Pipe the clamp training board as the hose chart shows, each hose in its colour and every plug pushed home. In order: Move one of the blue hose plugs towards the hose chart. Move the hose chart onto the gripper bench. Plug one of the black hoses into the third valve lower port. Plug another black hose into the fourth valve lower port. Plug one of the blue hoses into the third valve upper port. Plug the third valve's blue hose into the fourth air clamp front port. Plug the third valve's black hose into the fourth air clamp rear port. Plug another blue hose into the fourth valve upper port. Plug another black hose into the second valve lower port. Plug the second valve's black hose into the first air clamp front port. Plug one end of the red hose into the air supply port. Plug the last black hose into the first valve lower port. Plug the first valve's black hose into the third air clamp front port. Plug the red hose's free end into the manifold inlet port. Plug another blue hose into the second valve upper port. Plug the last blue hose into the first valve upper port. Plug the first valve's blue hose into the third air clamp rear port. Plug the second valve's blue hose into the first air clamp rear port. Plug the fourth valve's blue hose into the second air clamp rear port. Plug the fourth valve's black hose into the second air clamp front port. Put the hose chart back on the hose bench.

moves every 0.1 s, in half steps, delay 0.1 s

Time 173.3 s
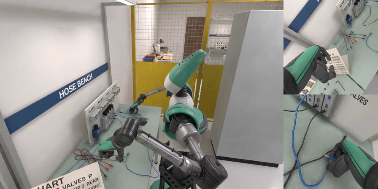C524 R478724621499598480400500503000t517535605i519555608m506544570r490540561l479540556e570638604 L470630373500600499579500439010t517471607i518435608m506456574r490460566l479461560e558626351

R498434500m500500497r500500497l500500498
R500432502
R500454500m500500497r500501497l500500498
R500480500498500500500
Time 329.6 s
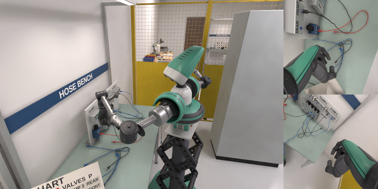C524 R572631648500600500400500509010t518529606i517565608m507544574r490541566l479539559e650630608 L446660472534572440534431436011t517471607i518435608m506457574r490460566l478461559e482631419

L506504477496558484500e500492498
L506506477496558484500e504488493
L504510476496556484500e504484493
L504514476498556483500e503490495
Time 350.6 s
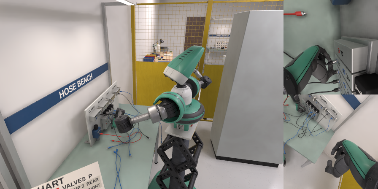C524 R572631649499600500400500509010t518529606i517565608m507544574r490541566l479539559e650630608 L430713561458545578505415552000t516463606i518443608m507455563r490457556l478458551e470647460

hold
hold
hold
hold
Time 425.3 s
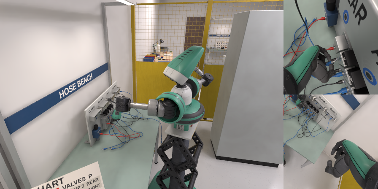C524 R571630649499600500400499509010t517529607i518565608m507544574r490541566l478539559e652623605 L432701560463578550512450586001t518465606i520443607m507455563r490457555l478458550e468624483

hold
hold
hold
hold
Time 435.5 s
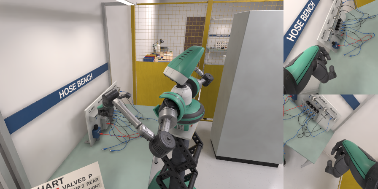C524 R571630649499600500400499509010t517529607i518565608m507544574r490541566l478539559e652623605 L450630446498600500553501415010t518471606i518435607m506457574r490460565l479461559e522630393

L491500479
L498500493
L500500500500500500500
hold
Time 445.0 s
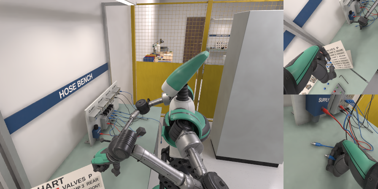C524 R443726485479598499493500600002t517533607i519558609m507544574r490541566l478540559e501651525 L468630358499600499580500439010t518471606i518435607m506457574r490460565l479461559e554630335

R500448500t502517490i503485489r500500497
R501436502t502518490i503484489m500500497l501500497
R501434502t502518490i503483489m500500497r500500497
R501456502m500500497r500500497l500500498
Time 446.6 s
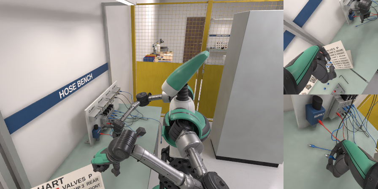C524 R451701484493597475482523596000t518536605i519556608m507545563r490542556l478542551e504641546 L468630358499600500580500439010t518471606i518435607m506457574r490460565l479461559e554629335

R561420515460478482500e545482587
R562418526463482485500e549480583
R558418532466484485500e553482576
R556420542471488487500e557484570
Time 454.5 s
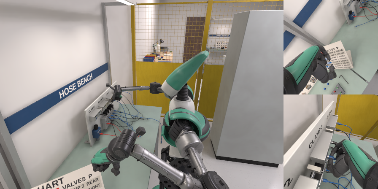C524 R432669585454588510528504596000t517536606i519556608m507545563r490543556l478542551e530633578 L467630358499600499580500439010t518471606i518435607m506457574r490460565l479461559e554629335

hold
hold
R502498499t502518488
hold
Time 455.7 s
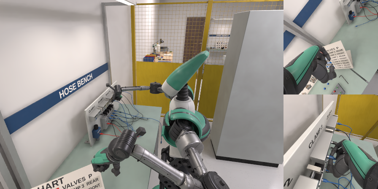C524 R432669585454588510528503596003t516534606i518559608m507545563r490543556l478542551e530633578 L468630358499600499580500439010t518471606i518435607m506457574r490460565l479461559e554629335

Rt500494501i499507499m500499502r500499502l500499501
Ri499507500m500499506r500498504l500498504
Rt501498501i499505500m500498507r500497505l501497504
Ri500501500m500499507r500499506l501499505
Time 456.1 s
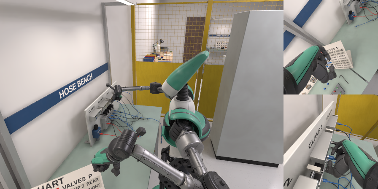C524 R433669585454588510528503596011t516528607i517566608m507543568r490541559l478540554e530633578 L468630358499600499580500439010t518471606i518435607m506457574r490460565l479461559e554629335

R504496498m500500505
R516486492r500501503l500500503
R533472481499498498500m500501502r500500502
R551462464497490495500r500500502l500500502
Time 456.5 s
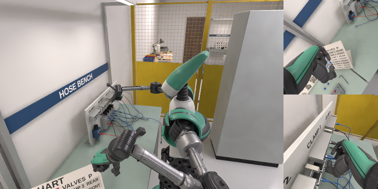C524 R436667584454588510527504596010t517529607i518565607m507543573r490541564l478539558e532632579 L468630358499600499580500439010t518471606i518435607m506457574r490460565l479461559e554629335

R568458447496484493500
R579460425497480490500r500499501
R581464407497480488500
R573476391498478487500e512488507
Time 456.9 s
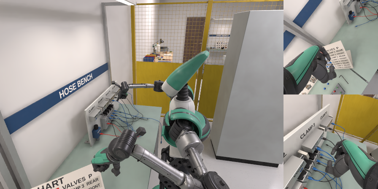C524 R451659569458591503516504599010t517529607i518565607m507544574r490540566l478539559e540630583 L468630358499600499580500439010t518471606i518435607m506457574r490460565l479461559e554629335

R562492381498478487500e489492496
R546510371498478487500e466488485
R528524366498478487500e445478474
R508540367499478489500e431480463
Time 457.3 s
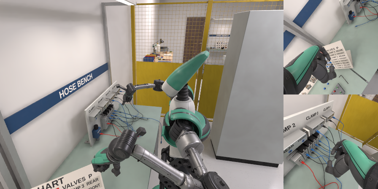C524 R461660544465594497501504600010t517529607i518565607m507544574r490540566l478539559e534627581 L468630358499600499580500439010t518471606i518435607m506457574r490460565l479461559e554629335

R490554371499478489500e419490448
R471568378500480491500e413486436
R456576388503482492500e416484430
R447580401503482492500e425506425
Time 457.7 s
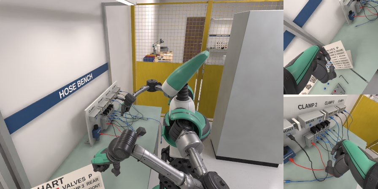C524 R457673519472596494487503599010t517529607i518565607m507544574r490540566l478539559e517625569 L468630358499600499580500439010t518471606i518435607m506457574r490460565l479461559e554629335

R443582410502482495500e435526423
R439594421502482495500e444536423
R434600430503482496500e452540421
R432604438503482496500e461544421
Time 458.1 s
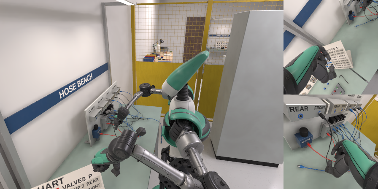C524 R444692502477597493475501597010t517529607i518565607m507544574r490540566l478539559e505631552 L468630358499600499580500439010t518471606i518435607m506457574r490460565l479461559e554629335

R435604445503484496500e470548421
R444596458504486498500e484556432
R455586473503488501500e493550445
R471570485501492502500e497536462
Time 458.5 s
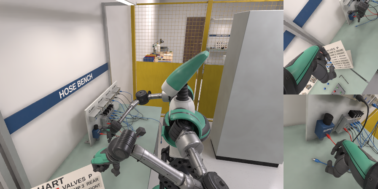C524 R433711493481598493466500594010t517529607i518565607m507544574r490540566l478539559e501641537 L468630358499600499580500439010t518471606i518435607m506457574r490460565l479461559e554629335

R483552493
R492528497
hold
hold
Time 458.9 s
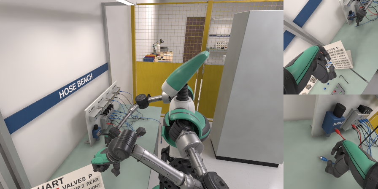C524 R431718492480598493464499593010t517529607i518565607m507544574r490540566l478539559e500644534 L468630358499600499580500439010t518471606i518435607m506457574r490460565l479461559e554629335

R500502500
R493512499
R485522496
R481528494
R483528493
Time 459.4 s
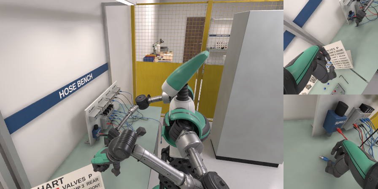C524 R429721491480598493465499594010t517529607i518565607m507544574r490540566l478539559e500646530 L468630358499600499580500439010t518471606i518435607m506457574r490460565l479461559e554629335

R489526496500502500500
R497524499
R500518500500500500500
R500510500
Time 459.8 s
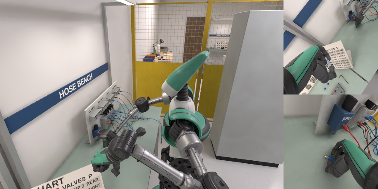C524 R427727490480598493465500594010t517529607i518565607m507544574r490540566l478539559e501649527 L468630358499600499580500439010t518471606i518435607m506457574r490460565l479461559e554629335

R500504500
hold
Rt500502500i500498500
Rt500504500i500495500
hold
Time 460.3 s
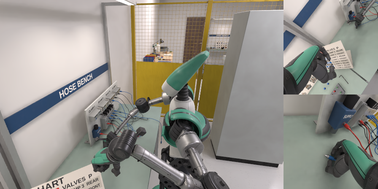C524 R427727490480598493465500594009t518530606i518564607m507544574r490540566l478539559e501649527 L468630358499600499580500439010t518471606i518435607m506457574r490460565l479461559e554629335

Ri501495500
R499500503t500502500i501495500
R501492502
R500482500t500499500i499500500
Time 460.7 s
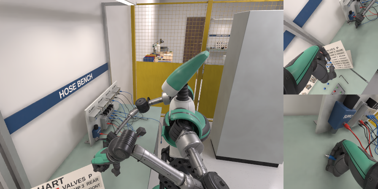C524 R427727490480598493465500594002t518533606i519558608m507544574r490540566l478539559e501649527 L468630358499600499580500439010t518471606i518435607m506457574r490460565l479461559e554629335

R499462498t501505497i501494496m500500499r500500499l501500499
R497448499t502514493i503487492m500500497r500500497l501500497e493470512
R500436500t502519489i504483488e490464516
R501434502t502517490i504484490m500500497r500500497l501500497
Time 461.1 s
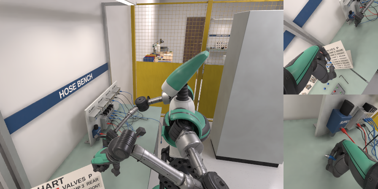C524 R426719490480598493465499594000t518535605i519556606m507544572r490540564l479539557e500644530 L468630358499600499580500439010t518471606i518435607m506457574r490460565l479461559e554629335

R502456499t502518490i504483490m500500497r500500497
Rm500500497l500500498
Rm500500497r500500497l500500498
Ri504482488m500500497l500500498
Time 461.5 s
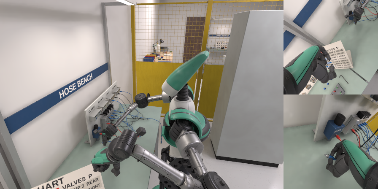C524 R427712490480598493465499594000t518536605i519556607m507544568r490540561l479540555e499642532 L468630358499600499580500439010t518471606i518435607m506457574r490460565l479461559e554629335

R501498502t502518489m500500497r500501497l500501498
R505484502498504501500
R511464504497508504500m500500497l500501498
R519442506492518506500
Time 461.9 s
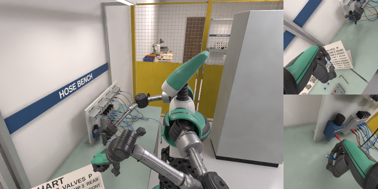C524 R427710490480598493467500594000t518536605i519556607m507544565r490540558l479540552e499641533 L468630358499600499580500439010t518471606i518435607m506457574r490460565l479461559e554629335

R521424516487528511500m500501498r500501499l500501499
R519402524485536514500e504462540
R511388532481540516500
R501382542480544519500r499502499
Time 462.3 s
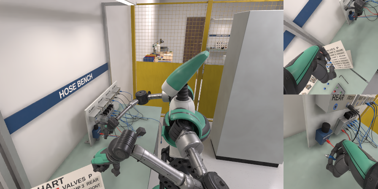C524 R431693494470595489486506599000t518536605i519556607m507545563r490541557l478541551e500634541 L468630358499600499580500439010t518471606i518435607m506457574r490460565l479461559e554629335

R488392548480546519500
R476418543481542516500
R468446536485536514500
R465472524489524510500e497488495
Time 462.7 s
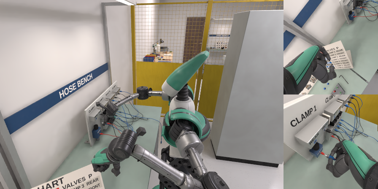C524 R427673502455588488514520597000t518536605i519556607m507545562r490543556l478542551e502630546 L468630358499600499580500439010t518471606i518435607m506457574r490460565l479461559e554629335

R465488515495514507500e494490487
R477498507
hold
hold
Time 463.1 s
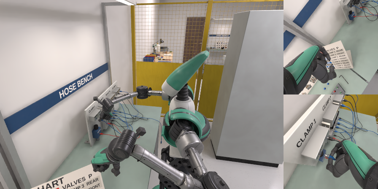C524 R421671505450586489522524595000t518536605i519556607m507545562r490543556l478542551e501629544 L468630358499600499580500439010t518471606i518435607m506457574r490460565l479461559e554629335

hold
hold
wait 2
R496498500
R494498501
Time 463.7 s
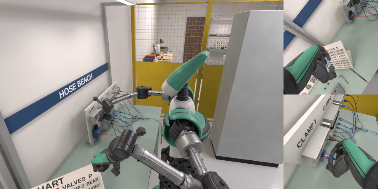C524 R421671505450586489521524595000t518536605i519556607m507545562r490543556l478542551e501629544 L468630358499600499580500439010t518471606i518435607m506457574r490460565l479461559e554629335

R491498500498500501500
R491500500
R492500502
R494500501
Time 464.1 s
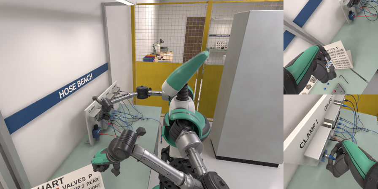C524 R419671505450586488521525594000t518536605i519556607m507545562r490543556l478542551e500629543 L468630358499600499580500439010t518471606i518435607m506457574r490460565l479461559e554629335

R494498501
R494498501
R495494503
R495492504
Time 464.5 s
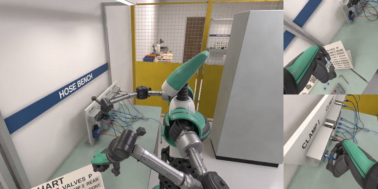C524 R418671505450586489521525594000t518536605i519556607m507545562r490543556l478542551e500629542 L468630358499600499580500439010t518471606i518435607m506457574r490460565l479461559e554629335

R497490504
R497490504
R497488504
R497486504
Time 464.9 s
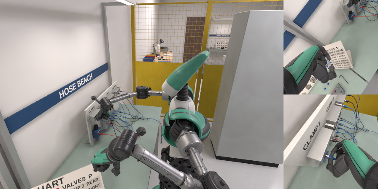C524 R418670506450586488521525594000t518536606i519556608m507545562r490543556l478542551e500628542 L468630358499600499580500439010t518471606i518435607m506457574r490460565l479461559e554629335

hold
hold
hold
hold
R496494500
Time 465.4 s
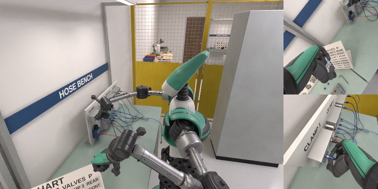C524 R418669506450586488521525594000t517536606i518557608m507545562r490543556l478542551e500628542 L468630358499600499580500439010t518471606i518435607m506457574r490460565l479461559e554629335

R494494501
R492494502
R490494503
R486496503
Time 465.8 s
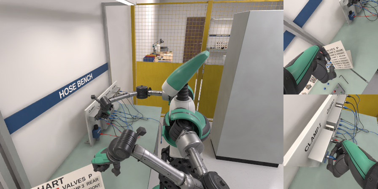C524 R417669506450586488522525594000t517536606i518557608m507545562r490543556l478542551e500628542 L468630358499600499580500439010t518471606i518435607m506457574r490460565l479461559e554629335

R484496503
R482496504
R479496503
R481498503
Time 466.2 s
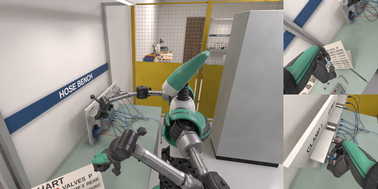C524 R416669507450586489522525594000t516536605i518557608m507545562r490543556l478542551e499628540 L468630358499600499580500439010t518471606i518435607m506457574r490460565l479461559e554629335

R481496503
R481498503t505517490i505481486
hold
R489498501
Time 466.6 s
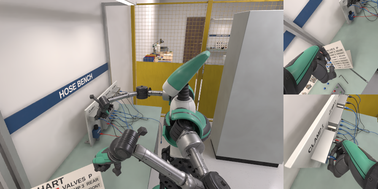C524 R415669507450586489522525594000t515536605i518557609m507545562r490543556l478542551e499628540 L469630358499600499579501439010t518471606i518435607m506457574r490460565l479461559e554629335

R496498500
R501496497
R505496497
R505496497500500500500t505518489
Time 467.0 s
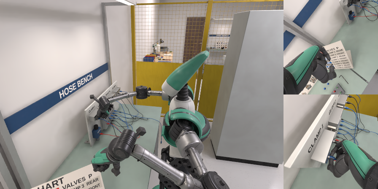C524 R415669507450586489522525594000t516536606i518557608m507545562r490543556l478542551e500628541 L467630358499600499580500439010t518471606i518435607m506457574r490460565l479461559e554629335

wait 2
Rt502510495i502490494
Rt499500500i500499500
Rt500499500i500501500
Rt500498500i500501500
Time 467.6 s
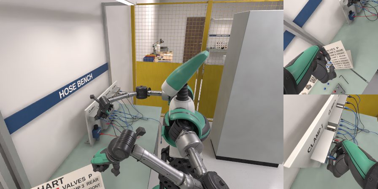C524 R416668507450586489522525594001t516536606i518558609m507545562r490543556l478542551e500628541 L468630358499600499580500439010t518471606i518435607m506457574r490460565l479461559e554629335

Rt500497500i500502499
Rt500497500i500502499
Rt500494501i499507498m500499504r500499504l500499503
Rt501496500i499506499m500499506
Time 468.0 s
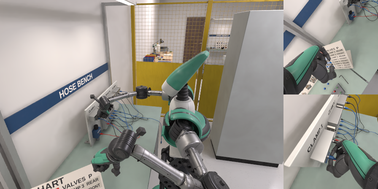C524 R416668506450586489521525594005t516532606i518561608m507545563r490543556l478542551e500628541 L468630358499600499580500439010t518471606i518435607m506457574r490460565l479461559e554629335

Ri499503499m499500507r500498507l501498506
Rm499500506
R504498500499496498500t501500500i500499500m500500505r500501503l500500503
R511494499496490495500m500500502r500500502l500500502
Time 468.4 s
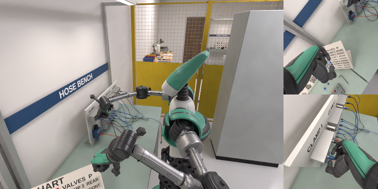C524 R416668506450586489521525594010t517529606i517566607m506544571r490541563l479539557e500628541 L468630358499600499580500439010t518471606i518435607m506457574r490460565l479461559e554629335

R521490501493482490500m500500502r500500502e509490527
R528486502488474486500m500500502r500499502
R539480503487464482500l501500501
R550476502483456479500
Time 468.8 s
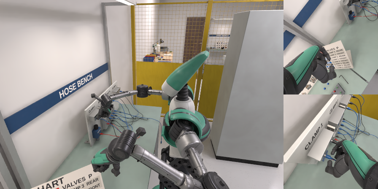C524 R421666506459588477510530595010t517529606i517565608m506543574r490541565l478539559e503626549 L468630358499600499580500439010t518471606i518435607m506457574r490460565l479461559e554629335

R557472503481450480500t500497500i500503500
R560472504481446480500
R563470507480446483500
R566470508482446486500e542494555
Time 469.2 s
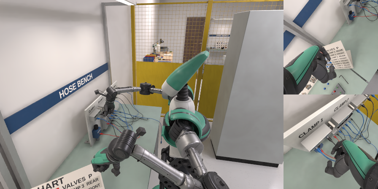C524 R434661506483588456481541589014t517527606i517568608m506544574r490541566l479539559e510627561 L468630358499600500580500439010t518471606i518435607m506457574r490460565l479461559e554629335

R569470513483444488500
R574470519484442490500
R578476527484442490500
R580480536485444492500
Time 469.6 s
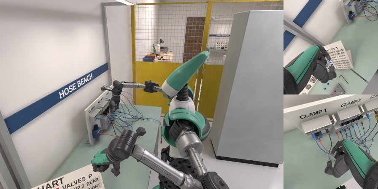C524 R449654508509582444453553571015t517526606i517568608m506544574r490541566l479539559e521627572 L468630358499600500580500439010t518471606i518435607m506457574r490460565l479461559e554629335

R583486546486444494500
R586486553486442494500
R591494562487442495500
R594502570485442496500
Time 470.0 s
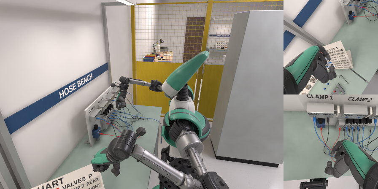C524 R467651518535576445433561542015t517526606i517568608m506544574r490541566l479539559e536628582 L468630358499600500580500439010t518471606i518435607m506457574r490460565l479461559e554629335

R595508580484442499500
R593512590482444500500
R589518595482446504500
R583528597481448507500
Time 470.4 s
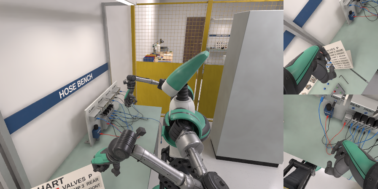C524 R487653535554571455423563506015t517526606i517568608m506544574r490541566l479539559e557628589 L468630358499600500580500439010t518471606i518435607m506457574r490460565l479461559e554629335

R579534597481450511500
R578540595480454514500
R578546595480454519500
R576550596483454524500
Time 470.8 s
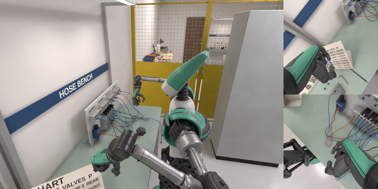C524 R504660555561571465421554471015t517526606i517568608m506544574r490541566l479539559e578621589 L468630358499600500580500439010t518471606i518435607m506457574r490460565l479461559e554629335

R572554596485454528500
R566560590487452529500e544484490
R562566581488450530500
R557568575491450531500
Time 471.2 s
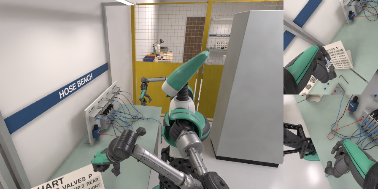C524 R518672574557579476427535441015t517526606i517568608m506544574r490541566l479539559e588617587 L468630358499600500580500439010t518471606i518435607m506457574r490460565l479461559e554629335

R553574568493452532500
R544576558493452532500
R535576545493450532500
R524576535494450534500
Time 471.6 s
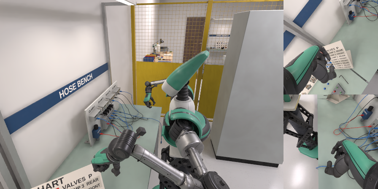C524 R528688588544589488446516417015t517526606i517568608m506544574r490541566l479539559e590617586 L468630358499600499580500439010t518471606i518435607m506457574r490460565l479461559e554629335

R515572522493454532500
R507564510494460528500
R503552501495468522500
R501540497495476518500
